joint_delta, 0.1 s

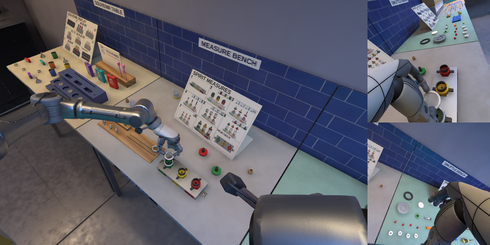R joints 77 63 -36 105 -109 99 -129, 600 -205 500, 0 0 -100, 100 0 0, 104, tips 9 -10 133, 25 112 135, 7 113 135, -11 113 131. L joints 30 61 -40 102 82 -48 -3, 615 296 113, -14 -23 -96, -79 62 -3, 20, tips 15 -24 123, 18 -73 124, 7 -48 69, -11 -47 61. Torso joints 869. Base. Camera 385 -214 892, 35 60 -72, 87 -50 1

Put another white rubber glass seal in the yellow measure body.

Rt500500500 L522447471493407515633485t501494499i501506498m500500500r500500500 B500500500
